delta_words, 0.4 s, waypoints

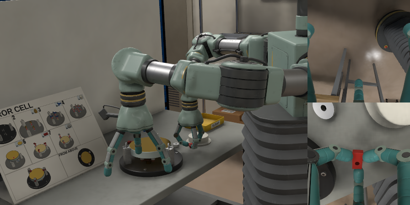R 106 624 1568, 0 100 -1, 95 0 -32, 23, tips 0 -19 133, 13 8 132, -21 12 132. L -65 434 1009, 0 100 0, -2 0 100, 142, tips 0 82 147, 71 -41 147, -71 -41 147. Base. Camera 647, -2 27 96, 100 6 0

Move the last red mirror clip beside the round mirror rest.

R left 1 down 18 ccw 1 close 14t500503499i498497498m502499500 L right 0 B500500501
